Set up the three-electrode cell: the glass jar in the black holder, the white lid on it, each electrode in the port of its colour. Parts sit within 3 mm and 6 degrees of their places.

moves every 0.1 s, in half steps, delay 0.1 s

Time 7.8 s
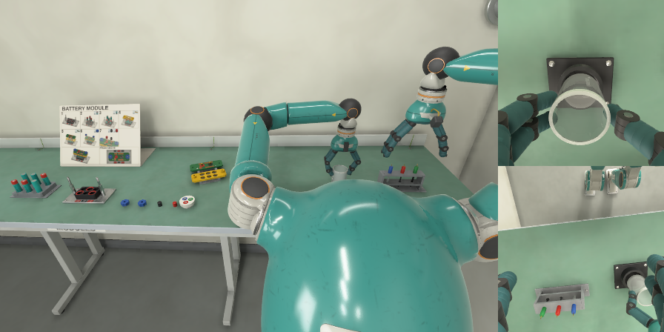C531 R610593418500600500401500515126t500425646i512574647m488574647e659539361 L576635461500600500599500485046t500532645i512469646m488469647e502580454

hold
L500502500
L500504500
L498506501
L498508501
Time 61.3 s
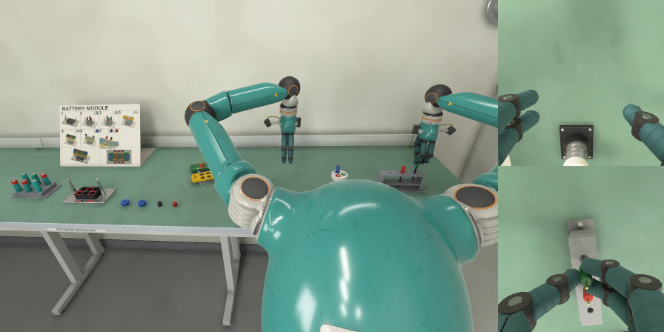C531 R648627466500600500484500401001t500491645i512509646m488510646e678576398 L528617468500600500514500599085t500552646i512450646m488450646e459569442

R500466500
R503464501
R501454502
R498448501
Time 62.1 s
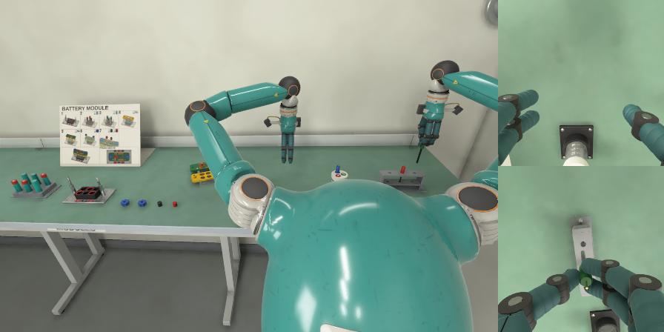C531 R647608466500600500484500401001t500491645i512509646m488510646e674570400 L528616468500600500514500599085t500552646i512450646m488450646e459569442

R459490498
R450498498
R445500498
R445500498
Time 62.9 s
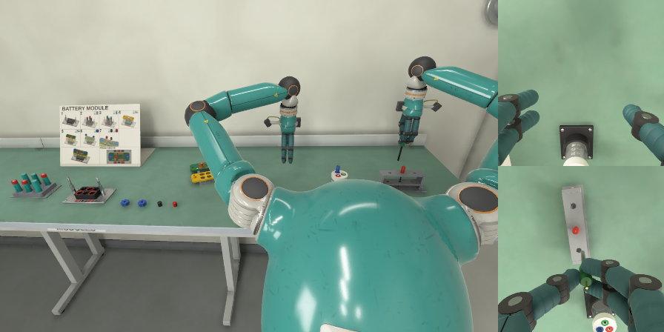C531 R626606465500600500484500401001t500491645i512509646m488510646e668568407 L528617468500600500514500599085t500552646i512450646m488450646e459569442

R447502497e479486515
R445502498
R445502498
R443500497
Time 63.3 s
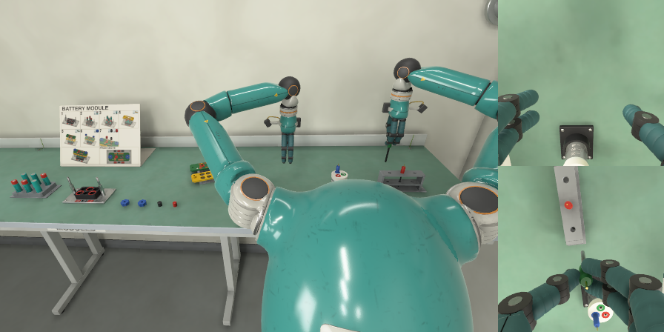C531 R616607464501600500484500401001t500491645i512509646m488510646e664566410 L528617468500600500514500599085t500552646i512450646m488450646e459569442

R445500497
R445500497
R446500496
R446500496
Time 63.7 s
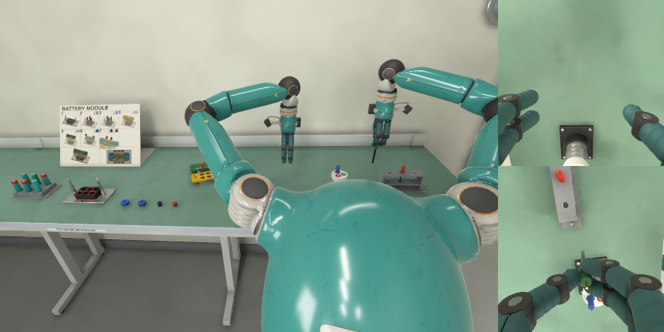C531 R604607463500600500484500401001t500491645i512509646m488510646e658565415 L528617468500600500514500599085t500552646i512450646m488450646e459569442

R449500497
R447500497
R445500498
R447502497
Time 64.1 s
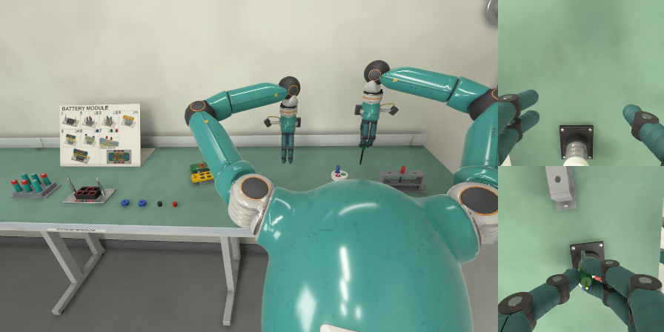C531 R591607462500600500484500401001t500491645i512509646m488510646e649563420 L528617468500600500514500599085t500552646i512450646m488450646e459569442

R459502498
R470500499
R479500499
R481502498
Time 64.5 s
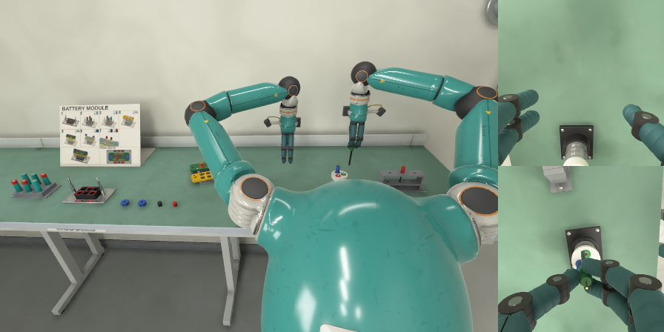C531 R583607462500600500484500401001t500491645i512509646m488510646e644563423 L528617468500600500514500599085t500552646i512450646m488450646e459569442

R484508499
R488514499
R496518500
R498520501
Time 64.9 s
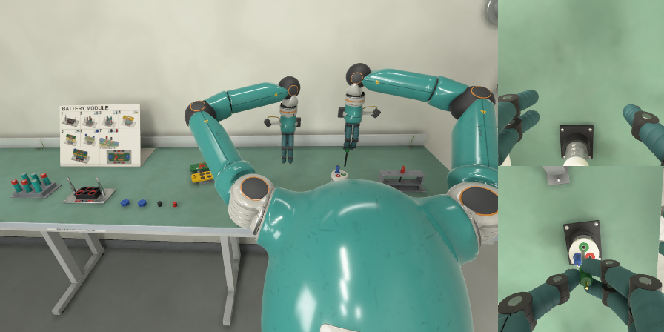C531 R580609462500600500484500401001t500491645i512509646m488510646e643563424 L528617468500600500514500599085t500552646i512450646m488450646e459569442

R500522500e503504501
R500520500e504500498
R500510500e504500498
hold
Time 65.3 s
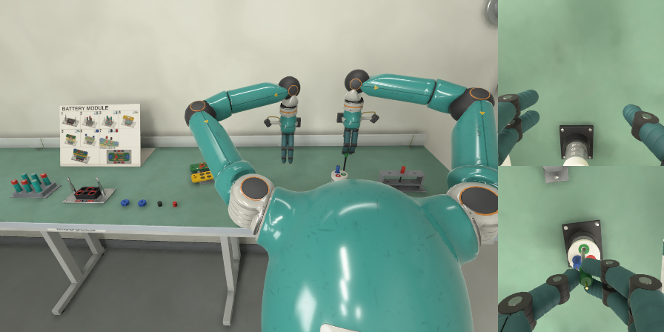C531 R580613462500600500484500401001t500491645i512509646m488510646e643564424 L528617468500600500514500599085t500552646i512450646m488450646e459569442

hold
R500502500
R500504500498500501500
R500506500
R500508500497500499500
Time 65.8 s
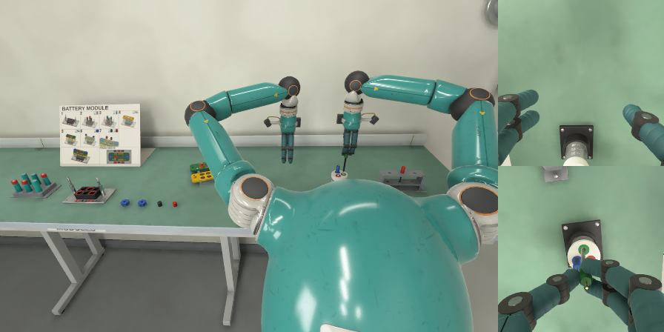C531 R580614462500600499484499401001t500491645i512509646m488510646e644565424 L528617468500600500514500599085t500552646i512450646m488450646e459569442

R501510497497500499500
R502508499
R500506500
R501504502
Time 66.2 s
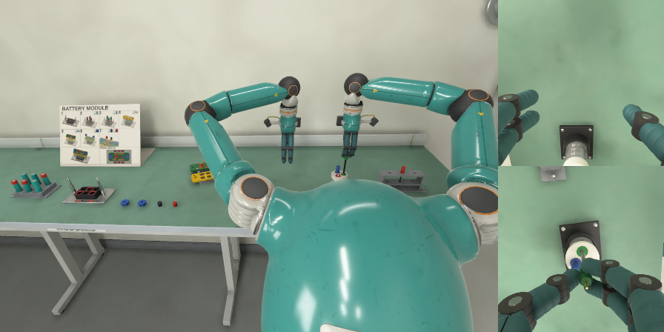C531 R580616462500600498484498401001t500491645i512509646m488510646e644566425 L528617468500600500514500599085t500552646i512450646m488450646e459569442

hold
hold
hold
R497500499
hold
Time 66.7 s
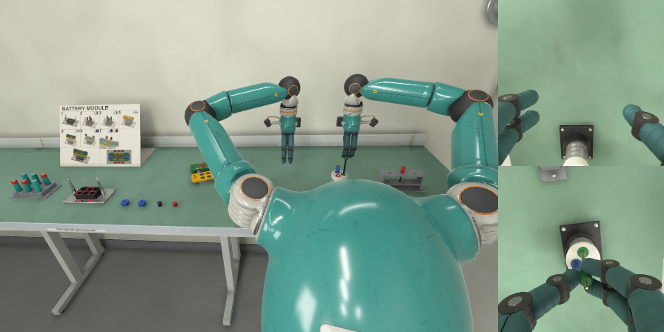C531 R580616462500600498484498401001t500491645i512509646m488510646e644566425 L528617468500600500514500599085t500552646i512450646m488450646e459569442

R497502499
R498504501
R500506500
R500506500
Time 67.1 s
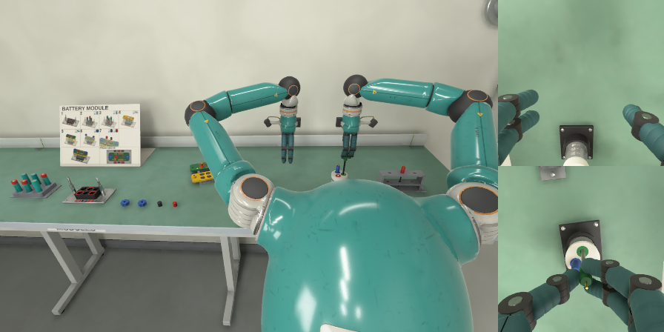C531 R579617462500600498484498401001t500491645i512509646m488510646e643566425 L528617468500600500514500599085t500552646i512450646m488450646e459569442

R500506500
R500508500
R500510500
R502508499
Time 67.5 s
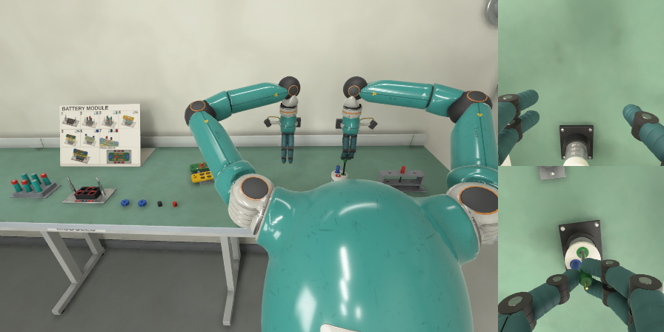C531 R579618462500600498484498401001t500491645i512508646m488510646e644567425 L528617468500600500514500599085t500552646i512450646m488450646e459569442

R502506499
hold
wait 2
R500502500
R499506498
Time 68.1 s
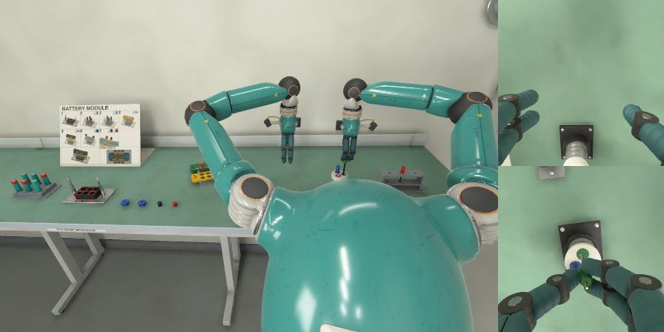C531 R579619462500600498484498401001t500491645i512509646m488510646e644567425 L528617468500600500514500599085t500552646i512450646m488450646e459569442

R499510498
R500514500
R501516502
R500518500
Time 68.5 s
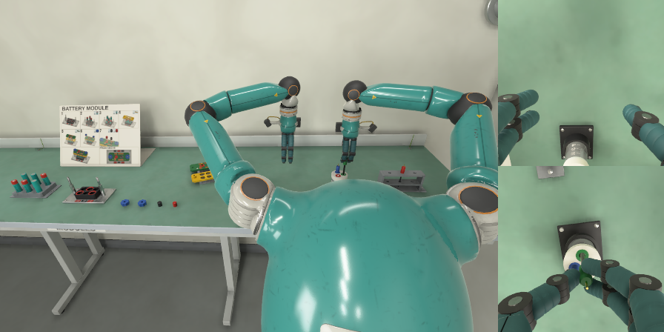C531 R579621461500600498484498401001t500491645i512509646m488510646e644568426 L528617468500600500514500599085t500552646i512450646m488450646e459569442

R500520500
R501520502
R501520502
R500520500
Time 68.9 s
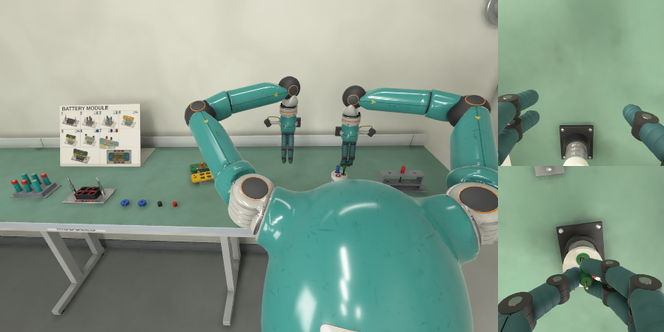C531 R580625462500600498484498401001t500491645i512509646m488510646e645570426 L528617468500600500514500599085t500552646i512450646m488450646e459569442

R500520500
R500518500
R500516500
R500514500
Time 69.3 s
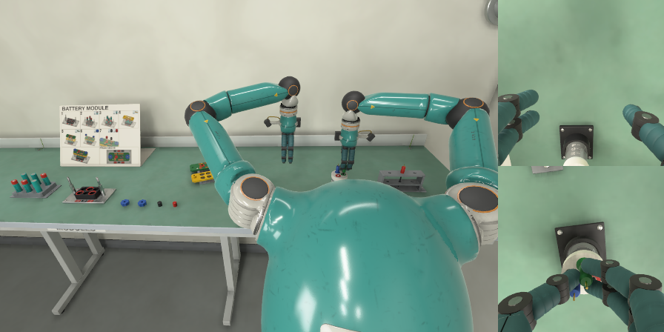C531 R580630462500600498484498401001t500491645i512509646m488510646e645572427 L528617468500600500514500599085t500552646i512450646m488450646e459569442

R500512500
R500508500
R500504500
hold
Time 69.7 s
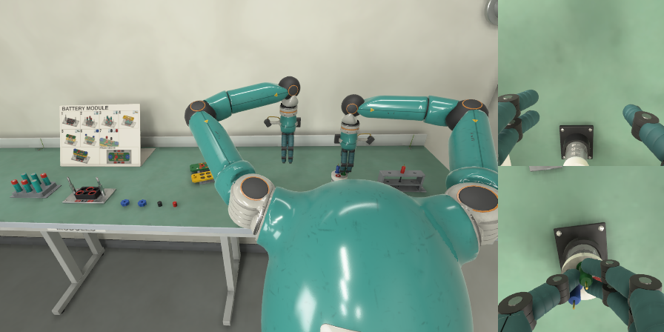C531 R580632462500600498484498401001t500492645i512508646m488510646e645573427 L528616468500600500514500599085t500552646i512450646m488450646e459569442

hold
Rt500504498i500497499m500496499
R500502500t500499500i500500501m500500501
Rt500498500i500502500m500502500
Rt500497500i500503500m500503500
Rt500497500i500504500m500504500
R498500501t500494500i500506500m500506500
Ri500506500m500506500
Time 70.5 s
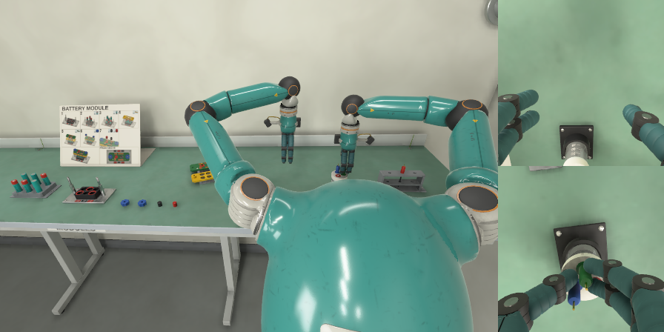C531 R580632462500600498484498401007t500488645i512512646m488513647e645573427 L528617468500600500514500599085t500552646i512450646m488450646e459569442

Rm500503500
Ri500502500m500500501
Rm500499500
hold
R502498499
hold
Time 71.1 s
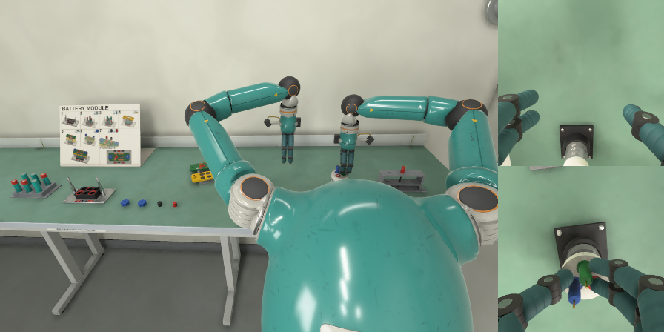C531 R579632462500600498484498401015t500483645i512516646m488516647e645573427 L528617468500600500514500599085t500552646i512450646m488450646e459569442

R500498500
R500494500
R500486500
R500478500
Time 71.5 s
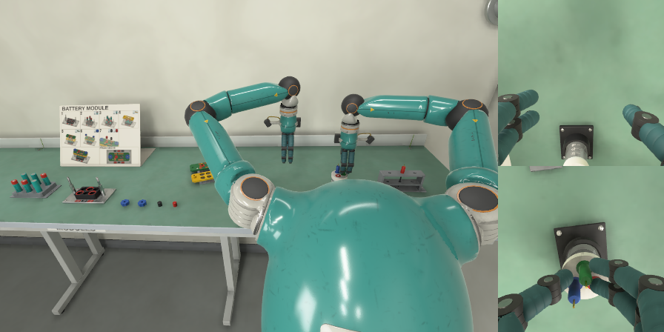C531 R580631462500600498484498401015t500483645i512516646m488516646e645573427 L528617468500600500514500599085t500552646i512450646m488450646e459569442

R500474500
R500468500
R500462500
R500468500
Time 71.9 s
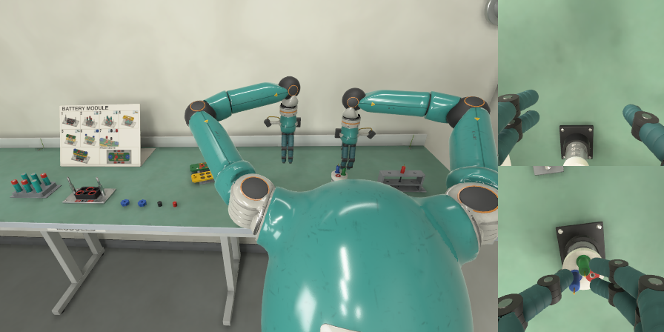C531 R579625462500600498484498401015t500483645i512516646m488516646e645570426 L528617468500600500514500599085t500552646i512450646m488450646e459569442

hold
R500498500
hold
hold
R507494501
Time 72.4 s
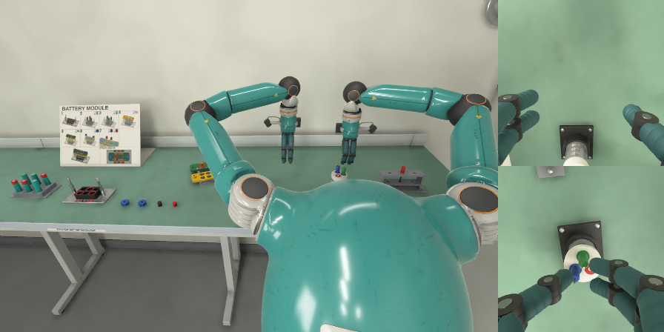C531 R580622462500600498484498401015t500483645i512516646m488516646e644569426 L528617468500600500514500599085t500552646i512450646m488450646e459569442

R519490502500502500500
R534484501503506501500
R545482500504510500500
R558486504502514499500
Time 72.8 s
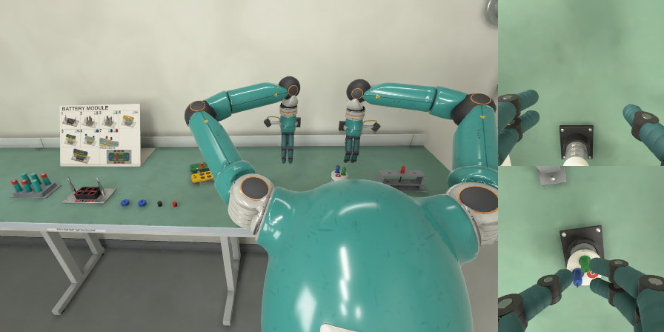C531 R585619462500600499481499402015t500483645i512516646m488516646e649568423 L528617468500600500514500599085t500552646i512450646m488450646e459569442

R570494510500518500500e541496470
R579502510500522500500
R579504505500522500500
R578506503500522500500
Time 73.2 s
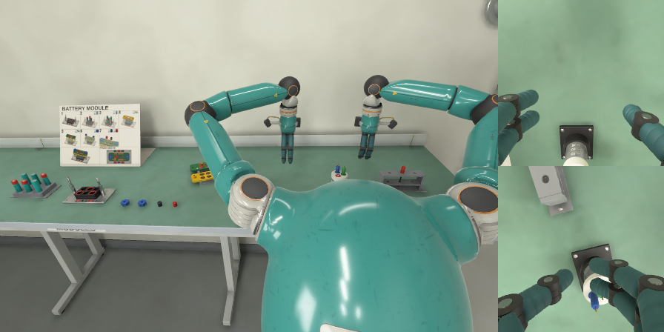C531 R600618463500600500468500405015t500483645i512516646m488516646e659568416 L528617468500600500514500599085t500552646i512450646m488450646e459569442

R580506507500522500500
R579506510499522498500
R577504511499522498500
R577502506500524500500
